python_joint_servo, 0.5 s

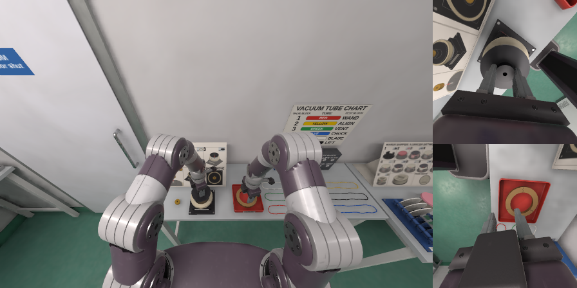R joints -5 15 38 106 0 21 -100, 380 -159 1011, 0 0 -100, 96 26 0, 42. L joints -15 28 34 93 0 25 129, 423 89 983, 0 0 -100, -92 -40 0, 37. Torso joints 832. Base. Camera 26 0 1713, 73 1 -69, 1 -100 0
right.servo_j([-0.094, 0.270, 0.660, 1.847, 0.004, 0.361, -1.748])
right.gripper.move(0.042)
left.servo_j([-0.268, 0.484, 0.602, 1.626, 0.000, 0.429, 2.248])
left.gripper.move(0.037)
torso.move(0.832)
base.move(0.000, 0.000, 0.000)

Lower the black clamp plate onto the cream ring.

left.servo_j([-0.267, 0.509, 0.614, 1.615, 0.001, 0.403, 2.247])
left.gripper.move(0.000)
